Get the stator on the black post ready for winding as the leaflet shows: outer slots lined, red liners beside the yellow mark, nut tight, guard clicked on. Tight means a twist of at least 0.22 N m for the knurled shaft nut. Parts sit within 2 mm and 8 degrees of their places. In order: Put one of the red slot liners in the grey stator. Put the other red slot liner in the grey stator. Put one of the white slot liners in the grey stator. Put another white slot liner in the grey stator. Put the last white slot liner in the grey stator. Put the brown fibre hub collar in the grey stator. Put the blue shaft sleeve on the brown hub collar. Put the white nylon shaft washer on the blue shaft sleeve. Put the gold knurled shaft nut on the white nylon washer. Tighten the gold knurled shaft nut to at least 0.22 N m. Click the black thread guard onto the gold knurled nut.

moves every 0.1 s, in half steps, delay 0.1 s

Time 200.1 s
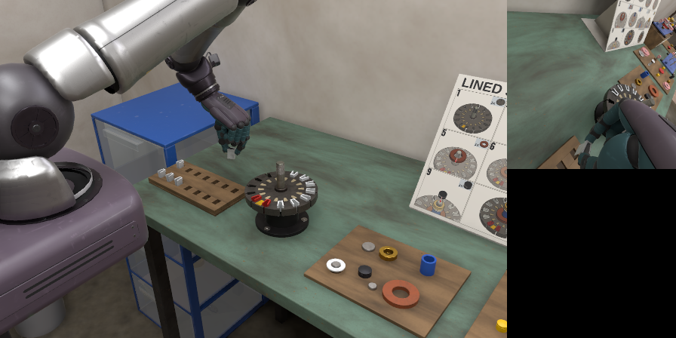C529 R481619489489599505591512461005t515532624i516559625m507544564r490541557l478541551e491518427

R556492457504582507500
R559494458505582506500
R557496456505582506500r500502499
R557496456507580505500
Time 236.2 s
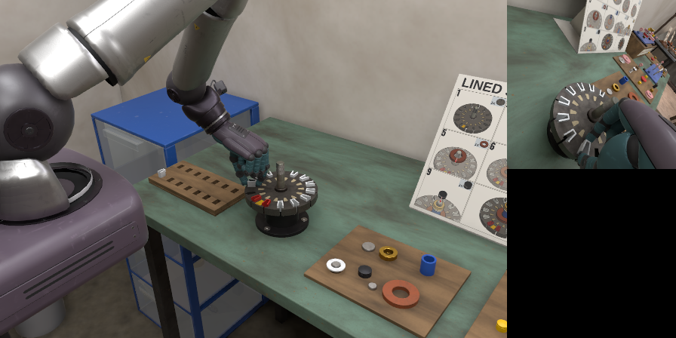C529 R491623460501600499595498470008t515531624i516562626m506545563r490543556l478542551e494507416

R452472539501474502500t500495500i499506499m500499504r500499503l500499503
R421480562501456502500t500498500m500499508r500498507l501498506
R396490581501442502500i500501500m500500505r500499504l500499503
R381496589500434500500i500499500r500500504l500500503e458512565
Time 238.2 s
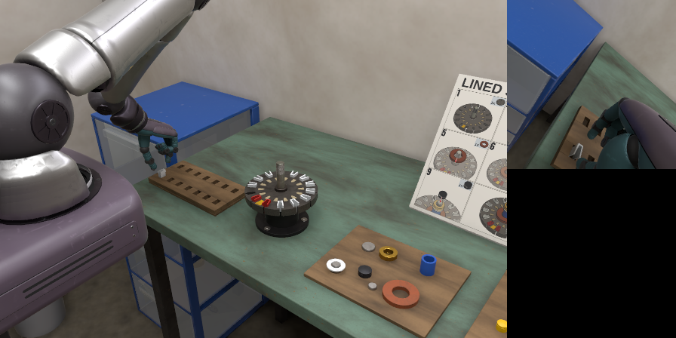C529 R433634506500600499568501573016t515525624i515568625m506543574r490540566l479539559e470522446

hold
hold
hold
hold
R502498496
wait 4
R500510500500498500500
R498522501
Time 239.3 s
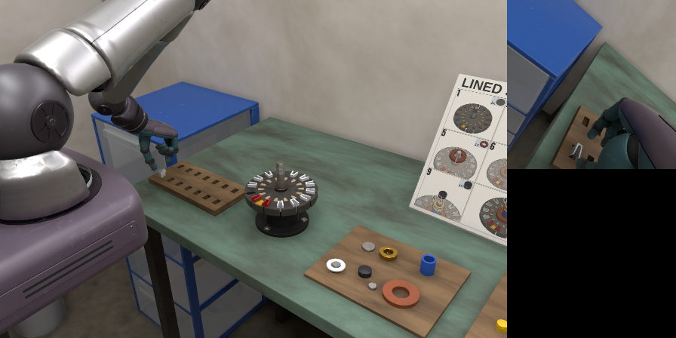C529 R434634506500600499568501573016t515525624i515568625m506543574r490540566l479539559e470522446

R498528501
R498526501502498499500e498528510
R499518498
R497512497
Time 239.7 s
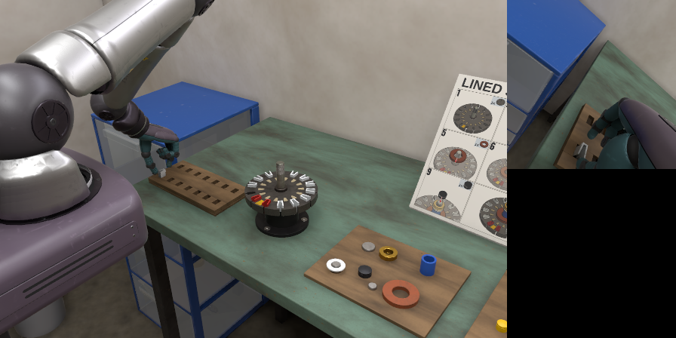C529 R433637506500600499567501574016t515525624i515568625m506543574r490540566l479539559e470525447

hold
R500502497
R500500497
hold
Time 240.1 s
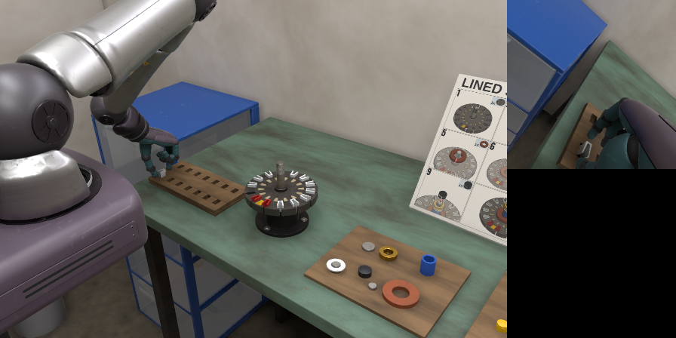C529 R433639506500600500567500574016t515525624i515568625m506543574r490540566l478539559e470527448

hold
Rt500505500i500496500
R500498497501502502500
Rt500505500
Rt500504500i500496500
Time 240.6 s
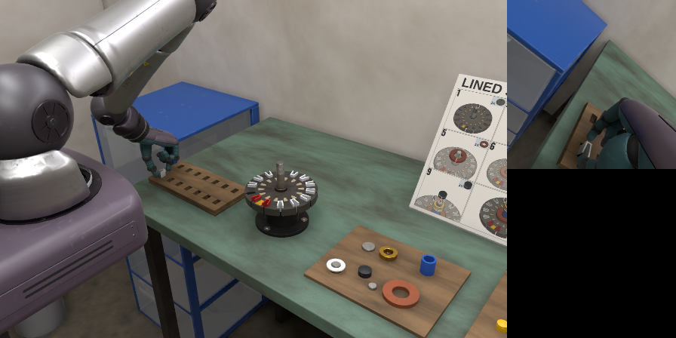C529 R433639506500600500567500574010t515529624i515565625m506543574r490540566l479539559e470527448

R500498497500502500500t500504500i500496500
R500496497t500504500i500496500
R499478498t500502500i501496500
R502456496500502500500t500504499i501496499
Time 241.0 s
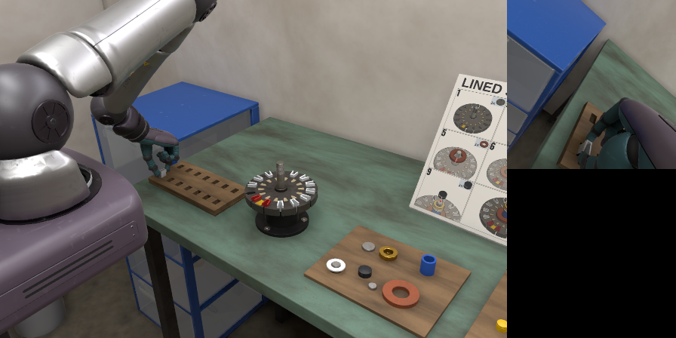C529 R433639506500600500568500573006t515532625i515563626m506543574r490540566l479539559e470527448

R515428484498506501500t501510497i502491497m500500498r500500497l501501498
R534410466497510503500t501515495i502487495m500500497
R564412443495518504500t501514495m500500497r500500497l501501497e549424434
R585424421492526507500i501487496m500500497r500500497l501500497e560426420
